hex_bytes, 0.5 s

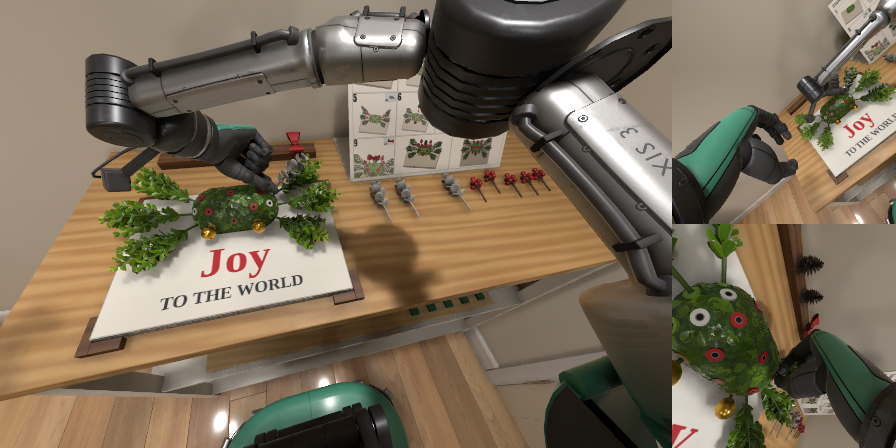R -102 292 315, 68 73 -4, -20 24 95, 0, tips 14 39 125, 17 53 125, 7 44 65, -10 42 57, -22 42 52. L -277 35 58, -2 100 9, 5 9 -99, 30, tips 15 -25 125, 24 -70 125, 7 -70 125, -10 -41 66, -22 -39 60. Base. Head -14 36. Camera 1157, 5 79 62, 100 -7 0

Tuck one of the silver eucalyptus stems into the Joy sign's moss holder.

8017FC800800800800FFF8158017F780080080080080D7F57F47FF7F5800800800800800800800800800B00800800800800800800800800800800800800800800800800800800800800
